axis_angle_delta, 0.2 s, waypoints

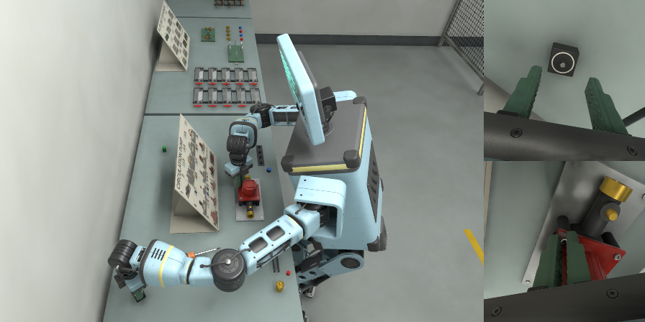R 365 11 66, -11 5 -99, -55 -83 2, 7. L 550 573 65, -1 0 -100, -82 57 0, 50. Base. Camera 88 1047 1260, 18 -69 -70, -95 -30 4

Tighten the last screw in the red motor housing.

right position: 0.1 0.0 -0.2; rotation: -0.13 0.04 -0.99 26.8; gripper: 0.0
left position: 0.1 0.0 0.0
base: 0.0 0.0 0.0
